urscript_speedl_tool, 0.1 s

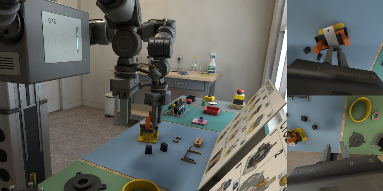R -44 201 577, 0 100 0, -19 0 -98, 30. L 64 284 786, 0 100 0, 67 0 74, 16. Base. Camera 361, 1 23 97, 100 -4 0

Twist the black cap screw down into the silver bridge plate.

speedl(in_tool([0.000, 0.000, 0.000, 0.00, 0.00, 0.00]), a=5) # right
rq_move(185) # right
speedl(in_tool([-0.007, 0.002, 0.001, 0.00, 0.00, 0.00]), a=5) # left
rq_move(218) # left
set_base([0.000, 0.000, 0.00])
